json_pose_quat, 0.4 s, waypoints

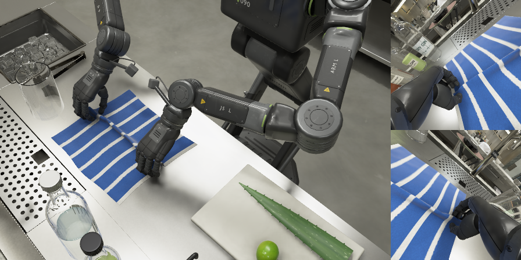R 530 -187 14, 3 0 -100, 100 -1 3, 20, tips 16 33 123, 21 67 125, 4 69 125, -12 66 122, -28 68 109. L 524 60 14, 2 0 -100, -100 1 -2, 20, tips 16 -32 123, 21 -66 125, 4 -69 124, -12 -65 122, -28 -68 109. Camera 850 549 862, -44 -45 -78, -72 70 0
{"right": {"position": [0.530, -0.187, 0.014], "rotation": [0.009, 0.711, 0.703, 0.011], "gripper": 0.020, "thumb": [0.016, 0.033, 0.123], "index": [0.021, 0.067, 0.125], "middle": [0.004, 0.069, 0.125], "ring": [-0.012, 0.066, 0.122], "little": [-0.028, 0.068, 0.109]}, "left": {"position": [0.524, 0.060, 0.014], "rotation": [0.007, -0.704, 0.710, -0.010], "gripper": 0.020, "thumb": [0.016, -0.032, 0.123], "index": [0.021, -0.066, 0.125], "middle": [0.004, -0.069, 0.124], "ring": [-0.012, -0.065, 0.122], "little": [-0.028, -0.068, 0.109]}}

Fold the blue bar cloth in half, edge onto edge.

{"right": {"position": [0.527, -0.187, 0.008], "rotation": [0.007, 0.711, 0.703, 0.007], "gripper": 0.031, "thumb": [0.015, 0.024, 0.125], "index": [0.021, 0.070, 0.126], "middle": [0.004, 0.070, 0.124], "ring": [-0.013, 0.071, 0.122], "little": [-0.028, 0.073, 0.109]}, "left": {"position": [0.521, 0.061, 0.009], "rotation": [0.005, -0.704, 0.710, -0.006], "gripper": 0.031, "thumb": [0.015, -0.024, 0.125], "index": [0.021, -0.071, 0.126], "middle": [0.004, -0.071, 0.126], "ring": [-0.012, -0.071, 0.122], "little": [-0.028, -0.073, 0.109]}}
